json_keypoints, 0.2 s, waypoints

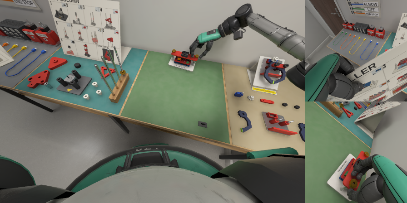R 596 -315 937, 2 5 -100, 34 94 6, 30, tips 15 24 124, 24 69 126, 6 69 126, -10 40 66, -21 39 60. L 344 626 1323, 7 -27 -96, -79 -60 11, 0, tips 15 -35 124, 21 -48 125, 4 -48 124, -12 -46 121, -27 -48 109. Base. Head -6 56. Camera 109 -7 1313, 48 -6 -87, -10 -99 1
{"right": {"points": [593.9, -321.7, 1057.2, 587.7, -338.8, 935.9, 604.9, -291.9, 938.8], "thumb": [15.2, 24.2, 124.3], "index": [24.0, 69.1, 125.7], "middle": [5.8, 69.4, 125.5], "ring": [-10.0, 40.1, 65.8], "little": [-21.5, 39.3, 59.7]}, "left": {"points": [335.1, 658.1, 1438.0, 335.9, 619.7, 1323.9, 351.8, 631.6, 1321.8], "thumb": [14.9, -35.4, 124.5], "index": [20.7, -48.1, 124.9], "middle": [3.9, -47.6, 124.0], "ring": [-12.2, -46.4, 121.1], "little": [-27.4, -48.1, 109.2]}, "base": [0.0, 0.0, 0.000], "head": [-0.101, 0.971]}

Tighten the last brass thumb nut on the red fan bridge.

{"right": {"points": [593.9, -322.6, 1056.9, 590.2, -332.9, 936.1, 602.3, -299.7, 938.1], "thumb": [15.1, 31.6, 124.3], "index": [23.6, 62.7, 125.2], "middle": [6.3, 63.4, 125.0], "little": [-21.3, 39.3, 59.9]}, "left": {"points": [334.8, 657.9, 1439.0, 335.5, 619.3, 1324.9, 351.7, 631.5, 1322.7], "thumb": [15.1, -59.3, 115.4], "index": [18.7, -29.0, 114.9], "middle": [4.4, -43.5, 121.8], "ring": [-11.1, -43.4, 119.4], "little": [-27.1, -48.3, 108.8]}}
